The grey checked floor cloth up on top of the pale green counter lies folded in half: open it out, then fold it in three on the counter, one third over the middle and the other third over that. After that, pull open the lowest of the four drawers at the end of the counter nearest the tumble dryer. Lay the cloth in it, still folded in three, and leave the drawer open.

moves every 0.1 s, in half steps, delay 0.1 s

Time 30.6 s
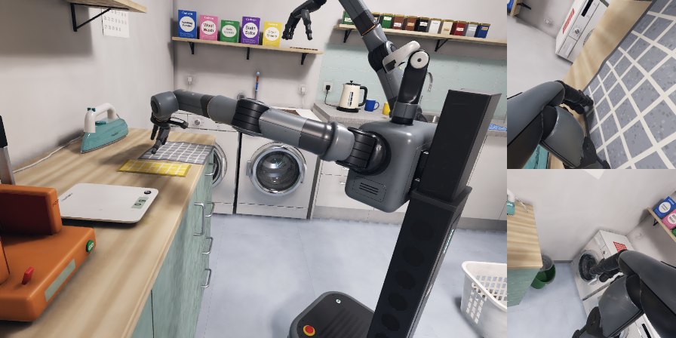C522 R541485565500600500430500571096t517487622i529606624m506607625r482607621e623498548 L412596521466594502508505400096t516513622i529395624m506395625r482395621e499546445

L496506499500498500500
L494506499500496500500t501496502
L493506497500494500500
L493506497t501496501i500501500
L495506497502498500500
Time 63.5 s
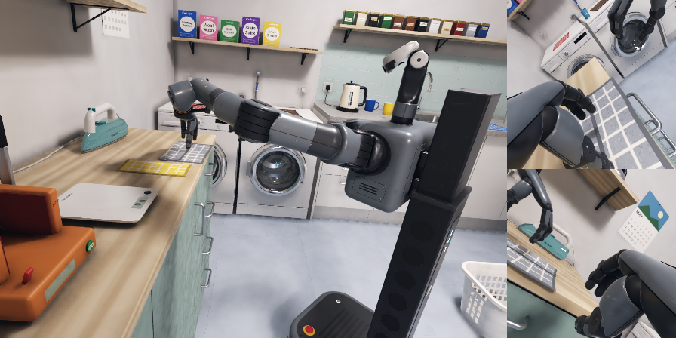C522 R487588556434574512427433513040t517519624i526575624m506575624r485575621e620577581 L445585513496600509510509401069t517497625i527411625m506411625r484412621e503543419

R471500482 L519486486514448509500t500492499i499512500m500512500r501512500
R473500477500498500500e470494486 L521488485516448509500t500489500i500504500m500505500r500505500
R473500477500496500500 L523490485517448511500t500488500i500505500m500505500r500504500
R471502480 L527494484517450513500t500499500i500502500m500501500
R472504484500498500500 L531500483518450515500t500497500i500506500m500503500
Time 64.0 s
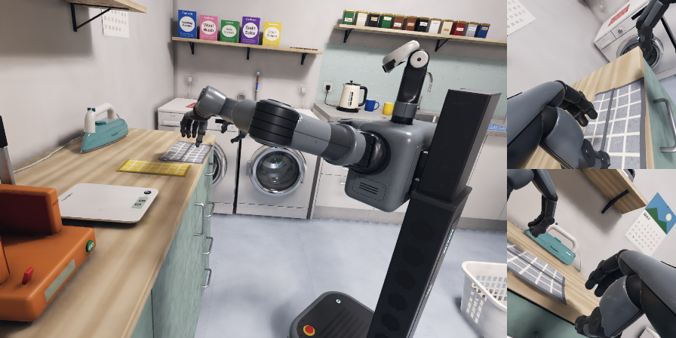C522 R479588551434574510426433511040t517519624i526575624m506575624r485575621e612577577 L450582509479596517554525420046t517486624i526423625m506423625r485424621e511540401

R474506485500496500500 L533504483518452518500i500501500
R477510487 L533506481519452520500t500495500m500501500
R477512489 L533506481519450520500t500498500i500500499m500501500
R477514489500498500500 L531508481519450520500t500493499i500504499m500502499
R477516491 L529512481519450522500t500498500i500499500m500499500
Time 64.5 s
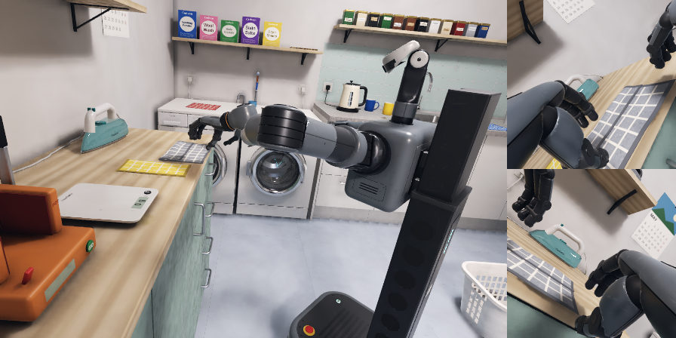C522 R472590547434575509426433510040t517519624i526575624m506575624r485575621e606578572 L459583504454587518576549457041t517483624i526426624m506425625r485425621e515541395

R478516493500498500500 L521516483516456519500i500499500m500499500
R479516490 L513522487509466514500e471518537
R479516490500498502500 L506532489505476511500i500499500e475518536
R479516490500498502500 L498536490502482510500e478522531
R484510493 L494542491499484506500e479524527
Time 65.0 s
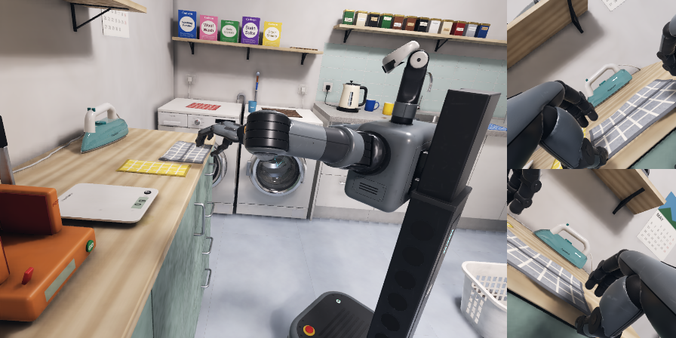C522 R466595544433574508426433508040t517519624i526575624m506575624r485575621e601581568 L463588500437577511576564488040t517482624i526426624m506425624r485425621e509546403

R493504497 L494542491499486506500e482522529
R500500500 L495532495
L498514498500496502500
hold
hold
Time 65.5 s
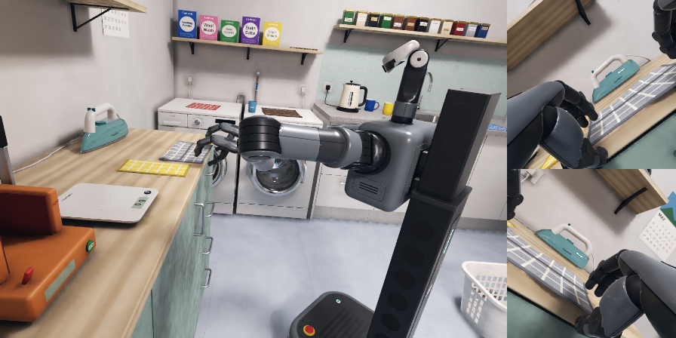C522 R464596544433574507426433508040t517519624i526575624m506575624r485575621e599582565 L461596499434575506574567494040t517482624i526425624m506425624r485425621e505550408

hold
hold
R500500500
R498500498 L500500500
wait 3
R502510500 L500514498498500500500
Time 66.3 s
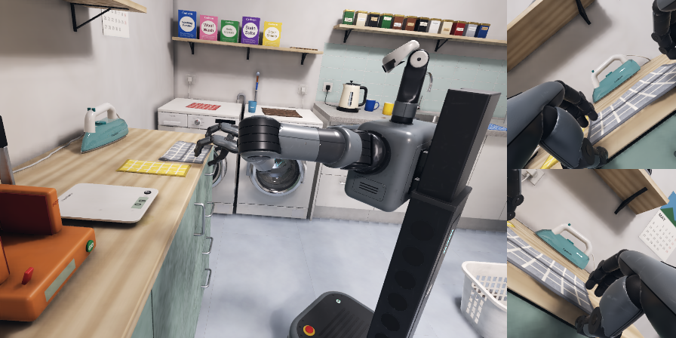C522 R464596543433574507426433508040t517519624i526575624m506575624r485575621e599582565 L461596498434575506574567494040t517482624i526425624m506425624r485425621e505550408

R502520500500498500500 L502528498
R502522500 L502530500
R500520500 L500524500
R502518500 L500512500500502502500
R502514500e498502500
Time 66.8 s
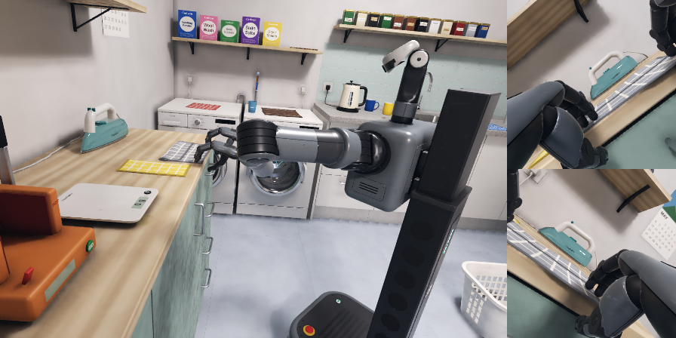C522 R464601543433574507426433507040t517519624i526575624m506575624r485575621e600586564 L461601498433574505574567494041t517482624i526424624m506424624r485425621e504553409

R500510500e498498502 Lm500501500
R498506502500500498500 L500504500500500498500i500502500
Ri500499501 Lm500502500
L498504500
Rt500503500i500498500m500498500r500497500 Lt500497500i500503500m500503500r500503500
R498504502t500509500i499492500m500492500r501491500 L500502500t500491500i499508500m500508500r501508500
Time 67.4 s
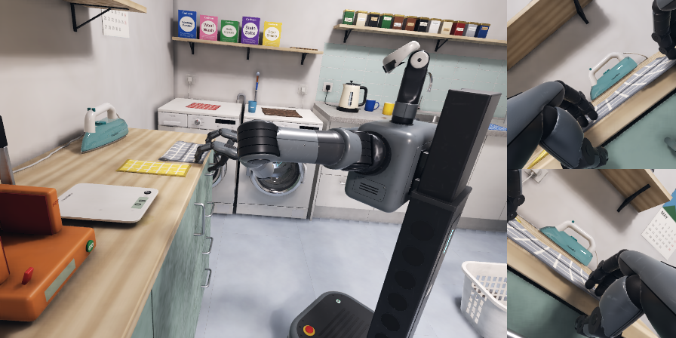C522 R464602543433574507426433507041t517519624i526576625m506576624r485575621e600585565 L461601498433574506573568493041t517482624i526424625m506424625r485425621e504553409

R498502502t500512500i499487500m500488500r501488500 L502502500t500488500i499512500m500512500r501512500
R498500502t500511500i499487500m500488500r501490500 L502500502t500489500i499513500m500513500r501511500
Rt500501499i500496499m500498499r500497500 L502502502t500499499i500503499m500503499r500503500
R500506502t500506499i499493498m500496499r500497500 L502506502t501494498i499507498m500505498r500503500
R500506502t500502500i500496499m500498499 L502506502t500498500i500503499m500502499
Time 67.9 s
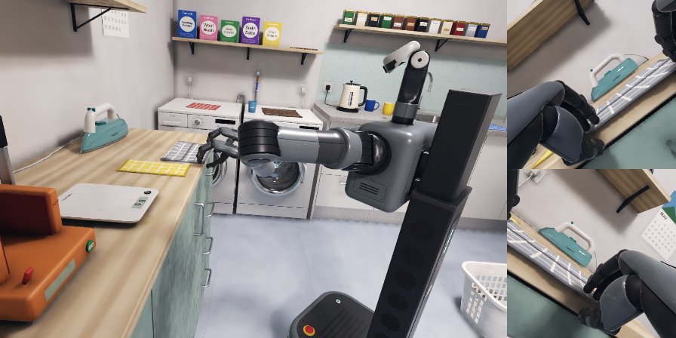C522 R464600543433574507426433507023t517530623i526569625m506569625r486564621e600585565 L462600498432573506573568493023t517471623i525431625m506431625r486436621e505553409

R498502502t500504499i499492498m500496499r500496500 L504502501t500496499i499508499m500505499r500504500
R500502502t501507498i499490498m500495499 L504502501t500493498i499510498m500506498
R500500500t500500501i500497500m500498500r500499499 L502500502t501488496i499512497m500507498
Rt500498501i500501500m500496500 L502502500t501490497
Rt500497501i500499500m500500501r500499500 L502504500r500501500
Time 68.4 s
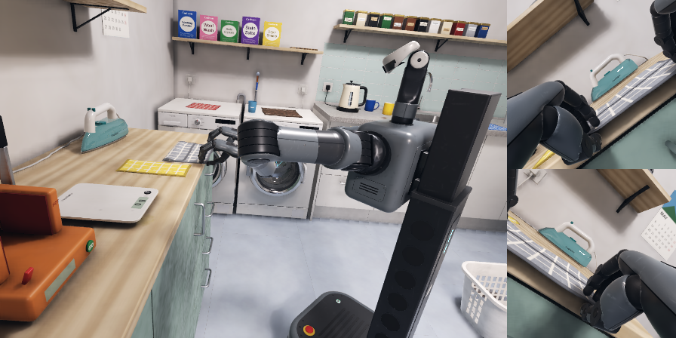C522 R465600543433574507426433507013t517535623i525564625m506565624r486561621e600584565 L463599499433574506573568493006t518460620i525438624m506437623r486440621e505553409

R498502502t500506498i500494499m500497499r500498500 Lt499509504i500497501m500501501r500499500
Rt500499500i500499500m500499500r500500501 Lt499506502i500501500m500499500r500501500
Rt500504499i500498499m500498499r500499500 Lt500499500i500504499m500502500r500502500
Rt501508498i500495498m500497499 Lt501490497i499508498m500504499r500503500
Rt501511497i500494498m500496499
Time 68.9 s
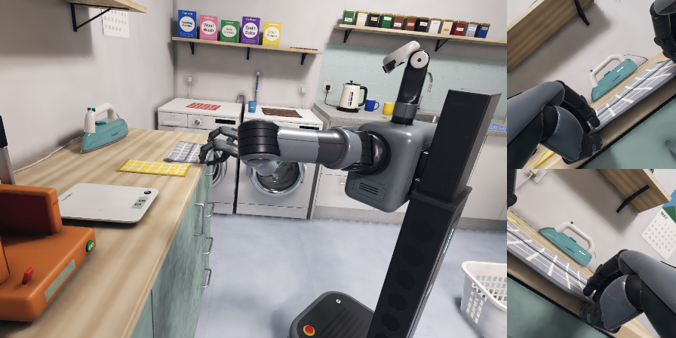C522 R465600543434574507426433507011t517536623i525563624m506564624r486560621e600584565 L463599499433574506573568493008t517462622i525438624m506437624r486441621e505553409

Rt501510497i500494499m500496499
Rr500499500 Lt500498499r500501500
Rt500503499 Lt500501500i500505499
Rt500501500i500497499r500498500 Lt500503501i500504499m500502500r500501500
Rt500498501i500498500m500498500 Lt500503501i500503499
Rt500497501i500499500 Lt500503501m500501500
Rt500496501m500499500 Lt500503501i500502500
Rr500499500 Li500501500
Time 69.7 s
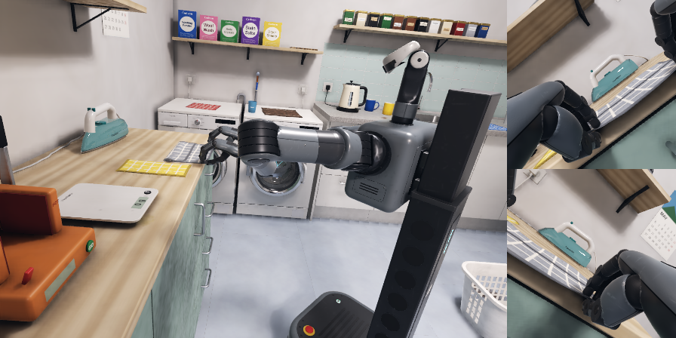C522 R465599543433574507426433507004t518541622i525561624m506562624r487557621e600584565 L463599498433574506573568493006t517461622i525439624m506438624r487443621e505553409

Lt500501501i500502500
R498504500t500504499i500497499m500497499 L498504500t500495499i500505499m500503499
R498502500t501510497i499494498m500496499 L496502501t501489496i499508497m500504498r500501500
R496500501t501511497i499493498 L496500501t501489496i499509497m500505498r500502500
R498498500t501508497m500496499 L498500498m500504499
Rt501507497
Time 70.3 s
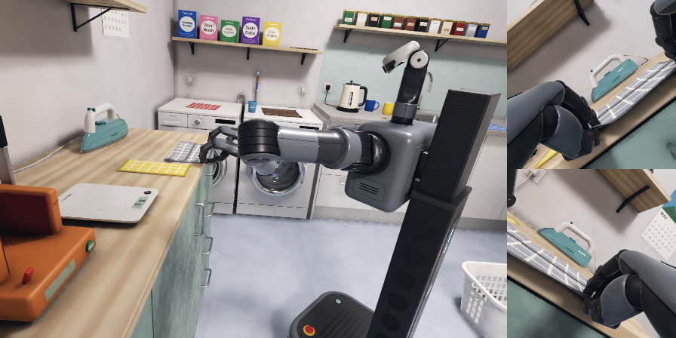C522 R464599543434575507426433507000t518544621i525559624m506561624r487557621e600583565 L463599499433574506574567493000t518457621i525441624m506440624r487444621e505552408

Ri500494498m500495498r500499500 L500502500
R498500502
hold
Rm500497499
hold
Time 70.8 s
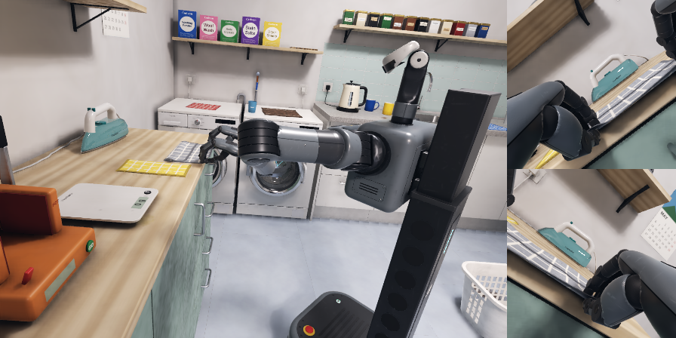C522 R464599544434575507426433507000t518544621i525559624m506559623r487556621e599583565 L463598499433574506574567493000t517457621i525441624m506440624r487445621e505552408

R506498499 L506500501
R516492499 L518494500
R529488500 L531488499
R539488500 L540486497m500503499
R541488501 L543488499e498494509
R539488500 L539488500500500498500
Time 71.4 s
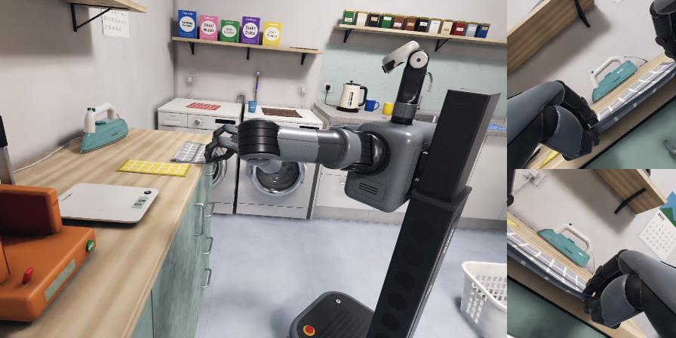C522 R470597543434575507426433507000t518544621i525559624m506559623r487556621e604583570 L469597498433574506574567493000t517457621i524442623m506441624r487445621e505552408

R529482500499500496500 L525480501499500494500t501493498
R510472500498500490500 L504468501497500488500
R492464500498500480500 L485462499497498478500
R475464499497500470500 L471462500497498466500i499507498r500501500
R465466499498500462500 L463468500495500458500m500503499
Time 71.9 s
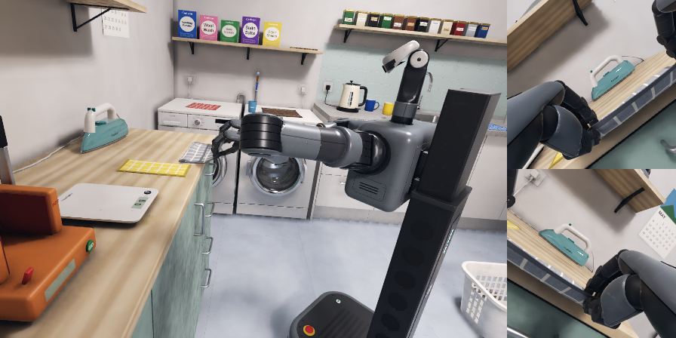C522 R475591544439579506421439508000t518544621i525559624m506559623r487556621e606573574 L473590499441580505580560493000t518456621i524442624m506442624r487445621e506547407

R461472500497500460500e445382453 L457476499496500456500e513482487
R457480501496500462500 L455482500496500456500t501493497r500501500e509478496
R453484502496502462500 L455488500496500454500t501492497
R465490499496500470500 L466488501496500464500
R485494495 L484496501498500482500
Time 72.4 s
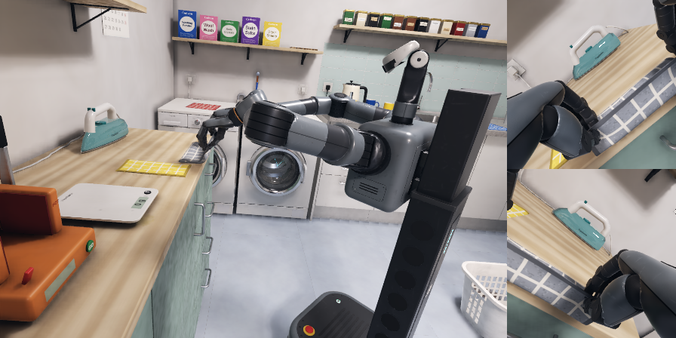C522 R465585544471596503405470510000t518544621i525559624m506559623r487556621e591548559 L463585498478598501597522492000t517456621i524443624m506442624r487446621e509541405

hold
L504498501
hold
hold
L498502498
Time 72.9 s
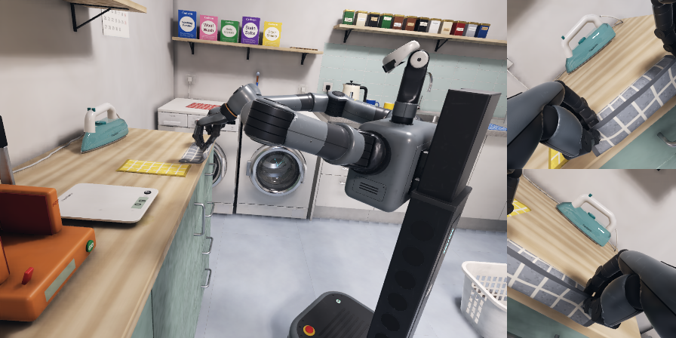C522 R463584544476597502403476510000t518544620i525559624m506559623r487556621e587547555 L462584499486599501599514491000t517456621i524443624m506442624r487446621e509540405

R498502500 L498502498
R500502500
R500502498
hold
hold
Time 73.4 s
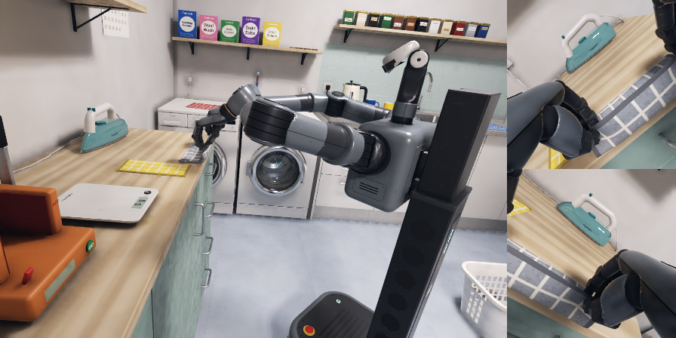C522 R463584543476597502403476510000t518544620i525559624m506559623r487556621e587547554 L461584498486599501599514491000t517456621i524443624m506442624r487446621e509540405

hold
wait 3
R482502500 L477504499499500484500
R463506500500500502500 L455506500497500468500
R457514499501500506500 L445510502496500464500
R461518498502500510500 L449516501497500466500
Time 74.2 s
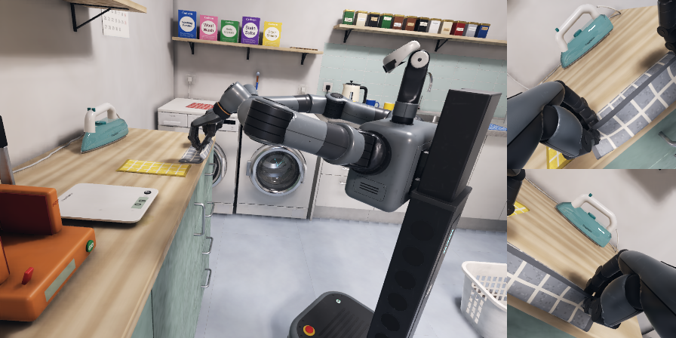C522 R459585543475597502404475510000t518544620i525559624m506559623r487556621e584549549 L457585498498600500600502491000t517456621i524443624m506442624r487446621e508540408

R469522501503500512500 L459518501497500470500
R476524501501500512500 L467520501499500476500m500503499
R482528500500500510500 L471526500498500480500
R485528499502502508500 L475528499499500484500
R490518500 L487518499
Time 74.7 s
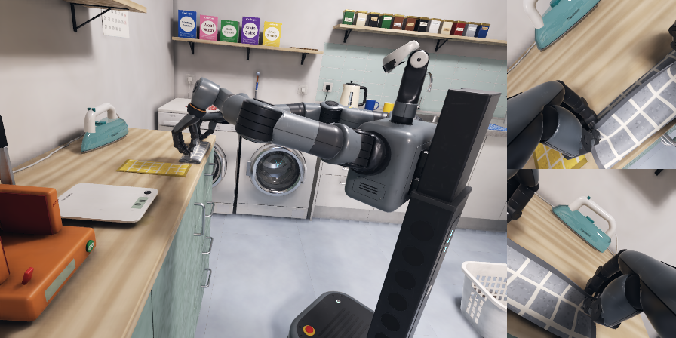C522 R450591543467594503406467509000t518544620i525559624m506559623r487556621e579556541 L447591498526597497596474491000t517456621i524442624m506443624r487446621e503543417

R496506501500500502500
R502498500 L502498500
hold
hold
hold
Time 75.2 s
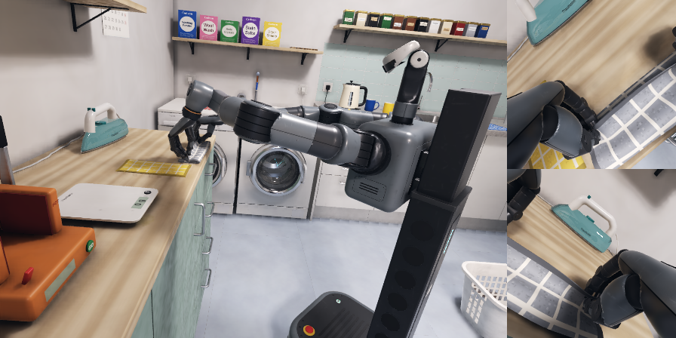C522 R449593543465594504407465510000t518544620i525559624m506559623r487556621e579558540 L445593498529596497595471491000t517456621i524442624m506443624r487446621e503543419

hold
R502498500 L502498500
R502496502 L502496502
hold
hold
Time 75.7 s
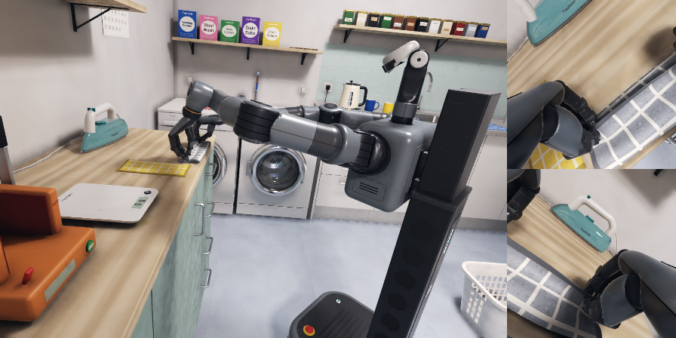C522 R449593544465594504407465510000t518544620i525559624m506559623r487556621e579558540 L445593498529596497595471491000t517456621i524442624m506443624r487446621e503543419

hold
Rt501504499i500496499m500499500r500501500 Lt501495498i500506498m500501499r500499500
R500498498t500495501i500501500m500503500r499506500 L500498500t500504500i500500499m500497500r499494500
R498498498500500502500t499485503i501507501m500507501r499510500 L498496500498500502500t499514502i501493501m500492501r499490500
R496496501501500504500t499482503i501509501m500508501r499511500 L494496499499500506500t499517503i501490501m500490501r499492499
R496496501501500506500 L494496499502500508500t500515502i501490501r499492500
R496496501499500506500 L494496499502500508500t500508501i500495500m500496500r499494500
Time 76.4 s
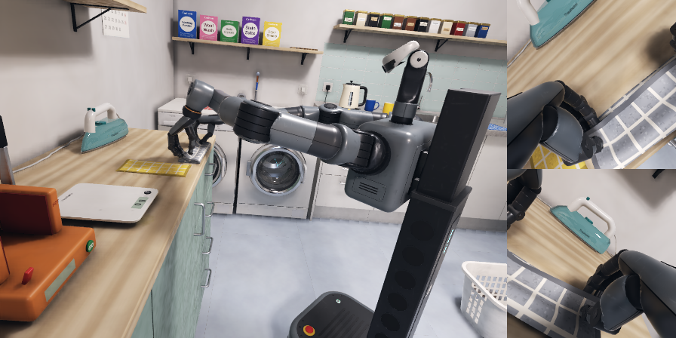C522 R448592543463593504408463509019t517531623i525566625m506566625r486566621e579558540 L444592498526597497596474491018t517469623i525435625m506435625r486438621e503543419

R494498499499500506500i500501500 L492496500502500508500t500503500
R494498499501500506500 L492496500499500506500
R494498499501500506500 L496498499499500504500
R494496501499500506500
hold
